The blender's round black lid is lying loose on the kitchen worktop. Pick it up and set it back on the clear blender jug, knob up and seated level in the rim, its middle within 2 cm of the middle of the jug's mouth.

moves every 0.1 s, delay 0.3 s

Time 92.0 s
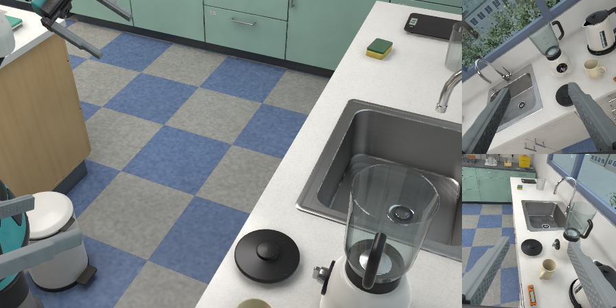C541 R451608351561536570577495436080e409650286 L451609461583544466448544427080e343611501

hold
R504502505
R509505512499500501500
R516509519498501502500
R522512525498502503500
R529512528498502503500
R537511529497503504500
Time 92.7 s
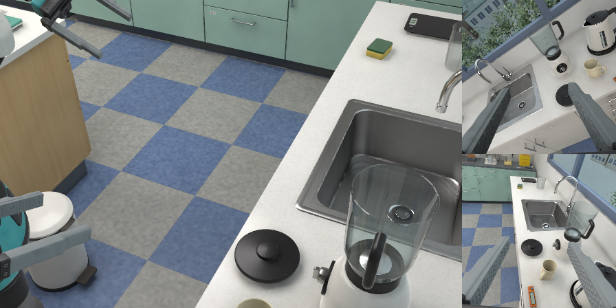C541 R454610354561538570577495436080e409649286 L451609461583544466448544427080e343611501

R541511529496503505500
R541513530496503505500
R538516531496503505500
R534521532496504505500
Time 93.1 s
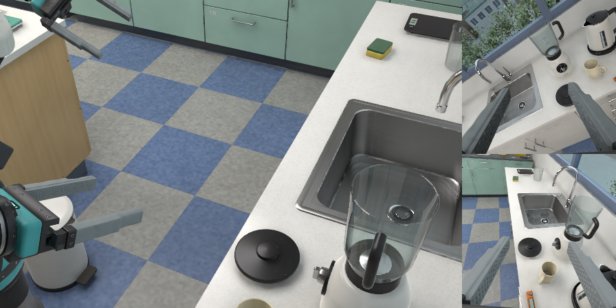C541 R468615366561544566575496434080e416642286 L451609461583544466448544427080e343611501

R531525533496504505500
R529529534496504505500
R526532533496504505500e538493524
R521535532496504505500
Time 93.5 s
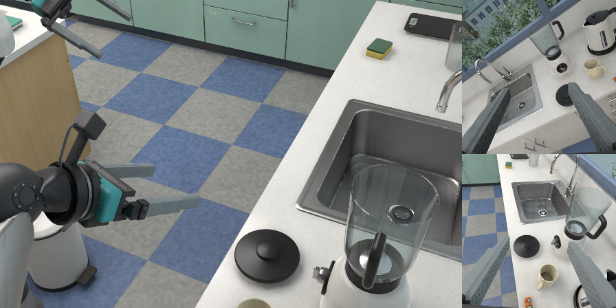C541 R484623380559553560572498431080e435633291 L451609461583544466448544427080e343611501

R517538531495504505500
R513542530495504506500
R511544528495504506500
R509545526495504506500
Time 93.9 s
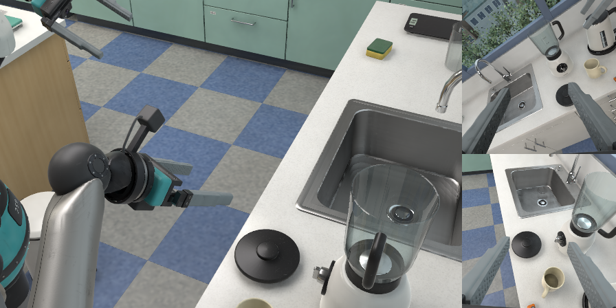C541 R494638394558562554569499427080e452630300 L451609461583544466448544427080e343611501

R510545525495504506500
R513544525495504507500e522510531
R516544525495504507500e520511531
R518543524495503506500e517513531
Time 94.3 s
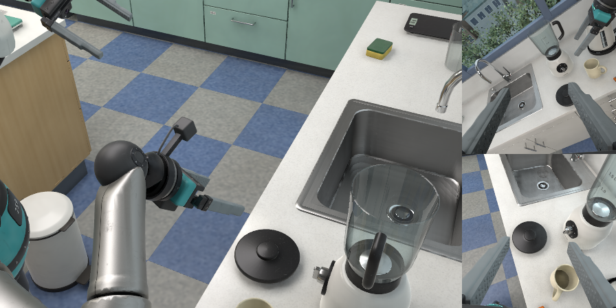C541 R499657407554571545564500423080e465633313 L451609461583544466448544427080e343611501

R518543523496503505500e514515531
R518543523496503505500
R518542522496503505500
R518544521497503504500
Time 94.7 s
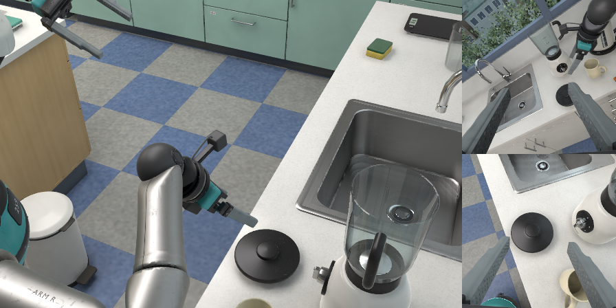C541 R506676417549579537560500420080e474638327 L451609461583544466448544427080e343611501

R517545520498502503500
R516545518498501502500
R515541515499501501500
R513537512
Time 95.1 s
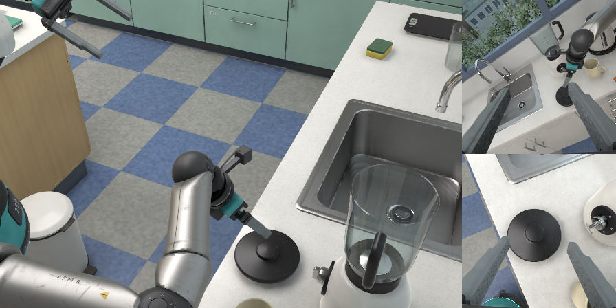C541 R514695427544584530556500417080e479646340 L451609461583544466448544427080e343611501

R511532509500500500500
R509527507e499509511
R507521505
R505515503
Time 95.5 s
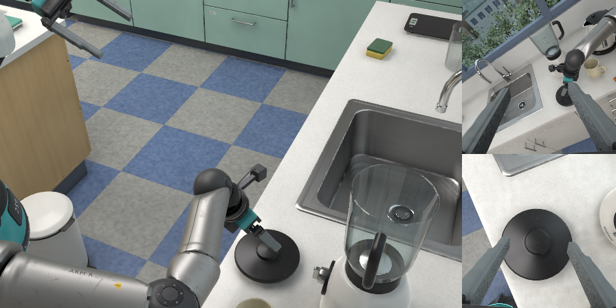C541 R520713433543586528556499417080e479655349 L451609461583544466448544427080e343611501

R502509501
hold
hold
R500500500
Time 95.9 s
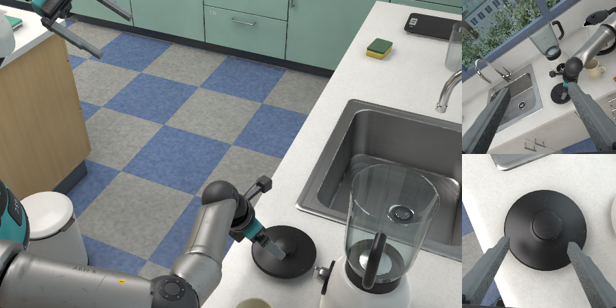C541 R522721435543586528556499417080e479658353 L451609461583544466448544427080e343611501

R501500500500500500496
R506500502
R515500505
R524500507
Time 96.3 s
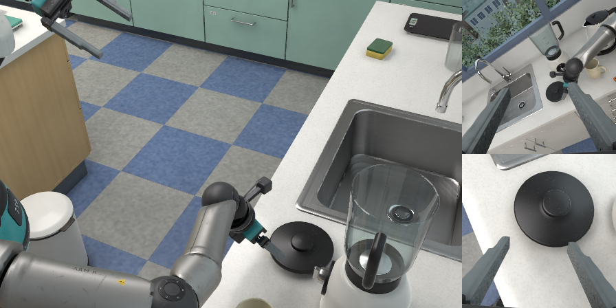C541 R522722435543586528556499417080e478659354 L451609461583544466448543427080e343611501

R529500508
R529501508
R527504508501500500496
R521508506
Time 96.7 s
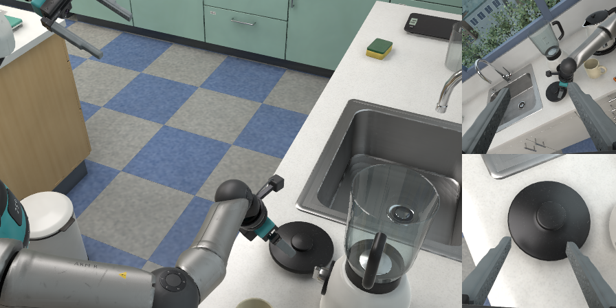C541 R528722436543586528556499417076e479659357 L451609461583544466448544427080e343611501

R512512503500500500488
R505512501
R501510500500500499500
R500507500
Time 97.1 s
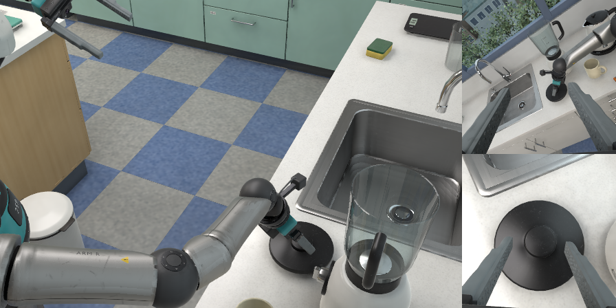C541 R540724440542586529556500417068e478659367 L451609461583544466448544427080e343611501

hold
hold
R500500500500500500460
R500500500500500500460
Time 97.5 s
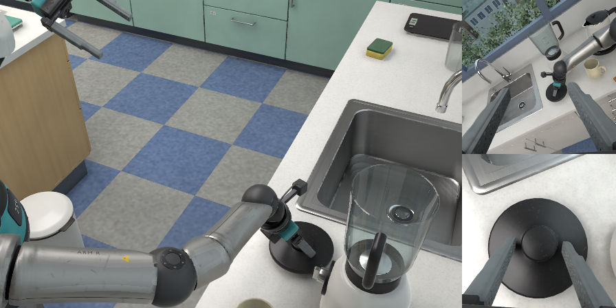C541 R541728440543586528556500417064e477661369 L451609461583544466448544427080e343611501

R500500500500500500460
R500500500500500500460
R500500500500500500490
R500500500500500500490
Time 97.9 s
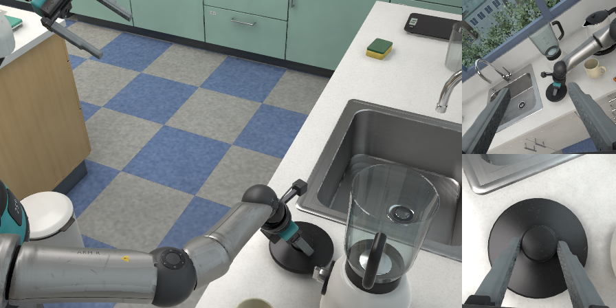C541 R541728440543586528556500417051e477661369 L451609461583544466448543427080e343611501

R500500500500500500490
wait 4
L500499500
R500496500e500494501 L500496500e500495500
R500489500e500487501 L500489500e500489500
R500480501e500481501 L500482500e500482500
R500475500e501477500 L500476500e500477499
R500473500e501476499 L500473500e501475499
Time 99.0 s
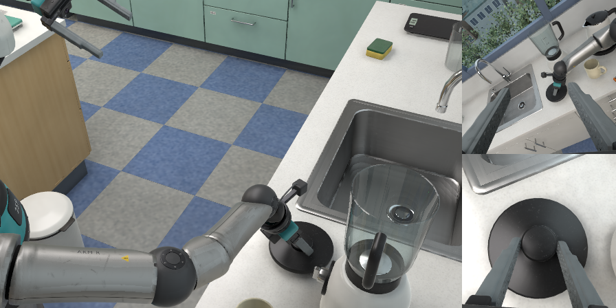C541 R541728440543586528556500417050e477661369 L451608461583544466448543427080e343610501

R500475499e501477499 L500475500e501477499
R500478500e500479500 L500478500e500479500
R500478500e500479500 L500479500e500479500
R500479500e500479500 L500480500e500479500
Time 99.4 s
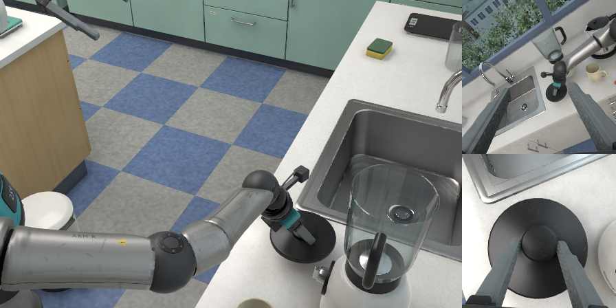C541 R541718440543586528556500417050e477651369 L451598461583544466448544427080e343601500

R500480500e500479500 L500480500e500480500
R500480500e500480500 L500479500e500480500
R500480500e500480500 L500479500e500480500
R500482500e500481501 L500482500e500481501
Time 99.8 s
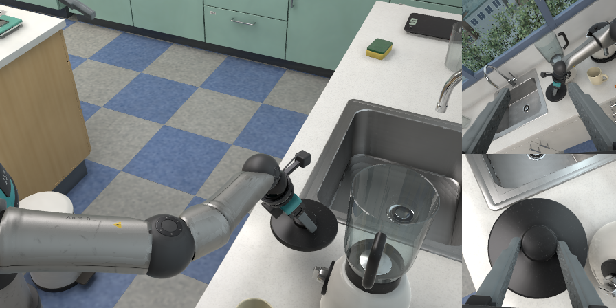C541 R541709440543586528556500417050e477642369 L451590461583544466448543427080e343592500

R500487500e499483502 L500488500e499485502
L500495500
R499499500
hold
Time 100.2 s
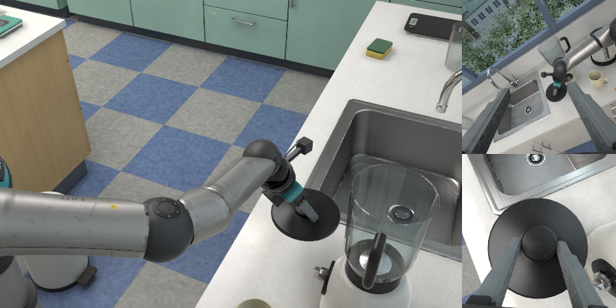C541 R541700440543586528556500417050e477633369 L451580461583544466448543427080e343583500

hold
hold
R499490502
R498480504
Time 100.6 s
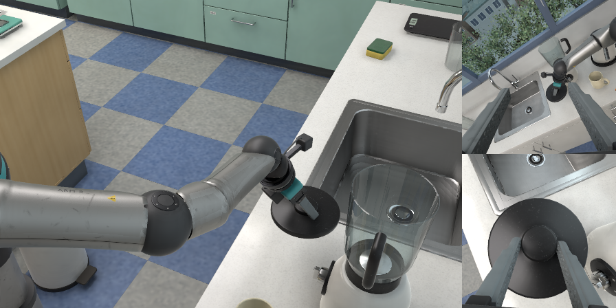C541 R541698440543586528556500417050e477631369 L451579461583544466448543427080e343581501

R496470505500501500500
R495463506500502500500
R495456507500503500500
R495452508500505500500
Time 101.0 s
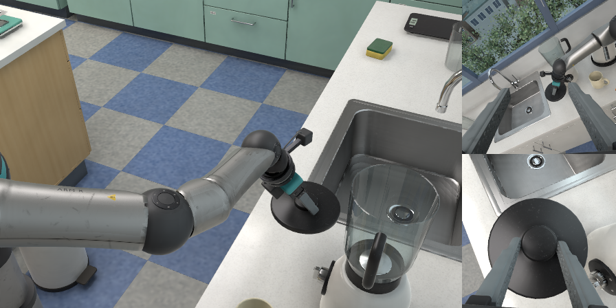C541 R540694441543586528556500417050e478629368 L451579461583544466448543427080e343581501

R495451506500506500500
R496449505500507500500
R499449501500508501500
R501448498500508500500
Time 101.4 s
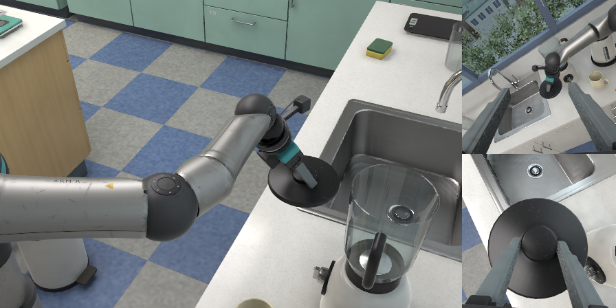C541 R538676443545586526552500414050e480620368 L451579461583544466448543427080e343581501

R505450493499508500500
R509453487499508500500
R515459479500508500500
R520466472500507500500
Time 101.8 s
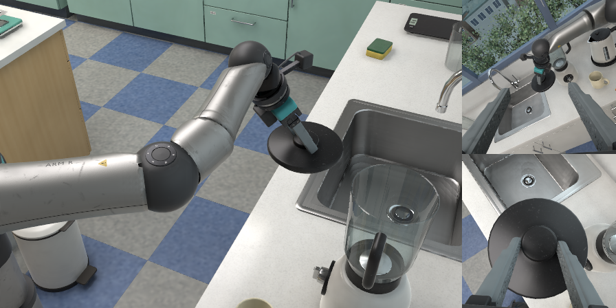C541 R538654444547586521542500409050e480609370 L451579461583544466448543427080e343581501

R522476469500506500500
R521486471500505500500
R519493475500504499500
R516497478
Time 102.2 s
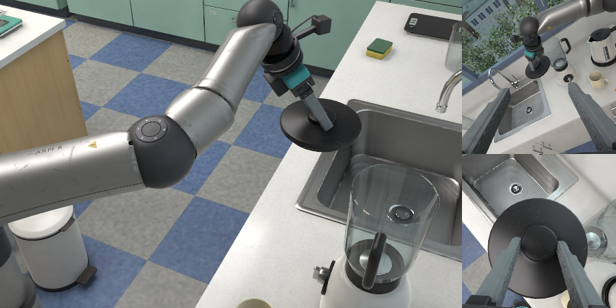C541 R543636436549586515531499405050e480600370 L451579461583544466448543427080e343581501

R512499483500501500500
R509500488500501500500
R505500494
hold
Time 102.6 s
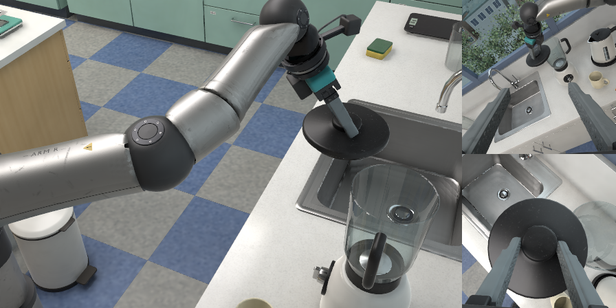C541 R551632425550586513526499403050e480598366 L451579461583544466448544427080e343581501

hold
hold
R504500492
R510500482
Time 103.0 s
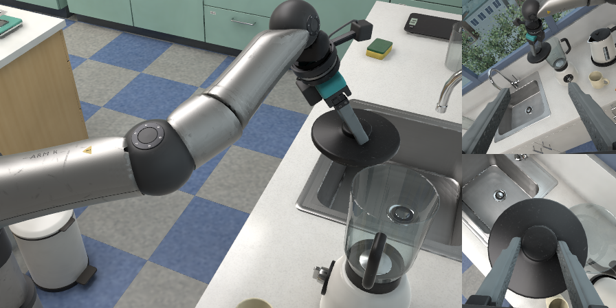C541 R554632421550586512525499403050e480598365 L451579461583544466448543427080e343581501

R515500474
R517500471
R518501470
R518502471
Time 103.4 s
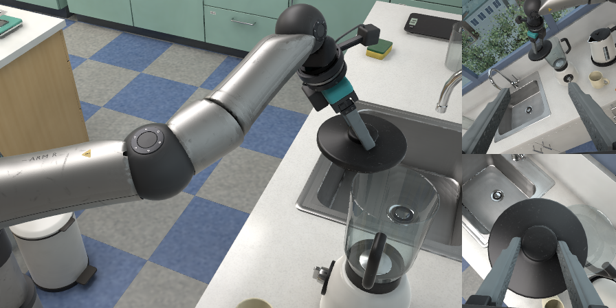C541 R557632416550586512525499403050e480598363 L451579461583544466448543427080e343581501

R515504474500501500500
R512506479
R509509486
R505510492
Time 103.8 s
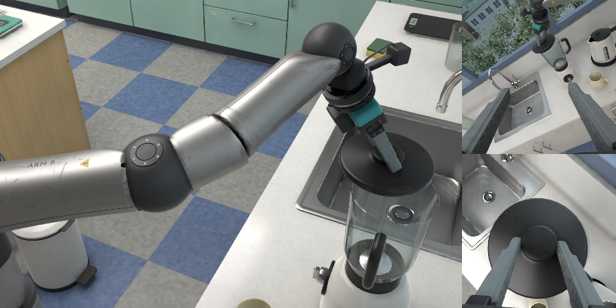C541 R564633404550586512525499403050e481599359 L451579461583544466448544427080e343581501

R502509496
R500509498
R500509500
R500508500
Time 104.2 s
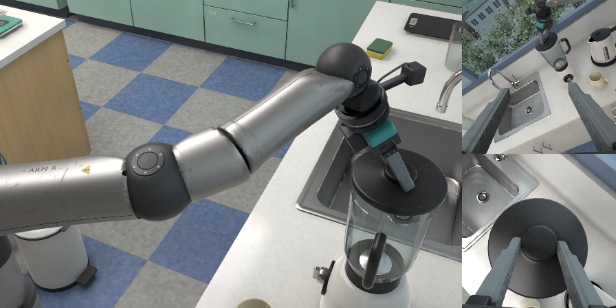C541 R567637398550586512524499403050e481600357 L451579461583544466448543427080e343581501

R500508501
R499508500
R499506500
R500504500
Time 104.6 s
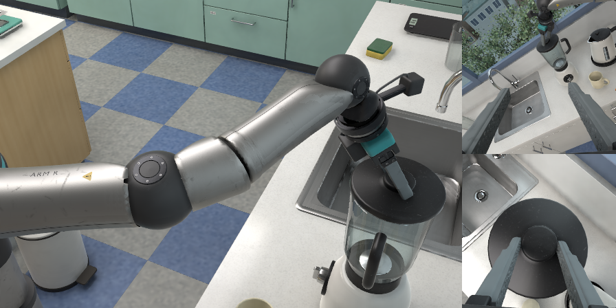C541 R568641398550586512524499403050e481602356 L451579461583544466448543427080e343581501

hold
hold
hold
R500502500500500500515
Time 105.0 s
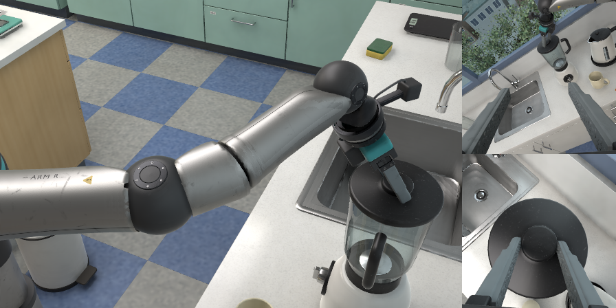C541 R567642398550586512524500403050e481604355 L451579461583544466448544427080e343581501

R500501500500500500520
R500500500
R500498499500500501518
R497492499500500500500
R493485499
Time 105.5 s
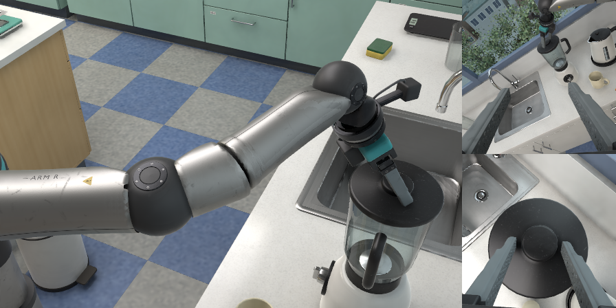C541 R567642398550586512524500403067e481604355 L451579461583544466448544427080e343581501

R486478496500500497500
R480474495501500494500
R475474492502500492500
R471476492503500491500
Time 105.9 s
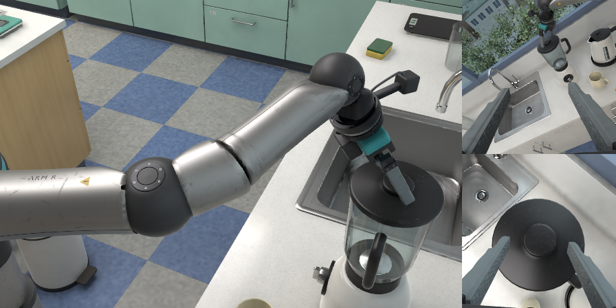C541 R565638398551585512524499403080e481602353 L451579461583544466448543427080e343581501

R472481493503500492500
R475485494502499493500
R480489495501499495500
R484492496501500497500
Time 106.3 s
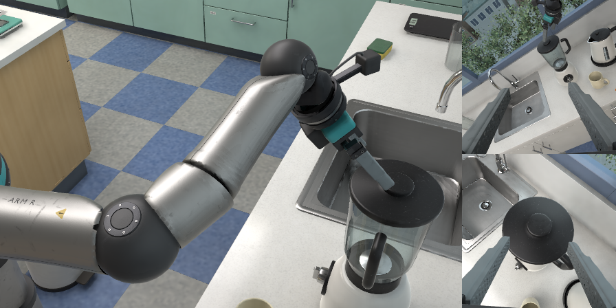C541 R554627394561578515524499403080e478601337 L451579461583544466447543427080e343581501

R491496499
hold
hold
hold
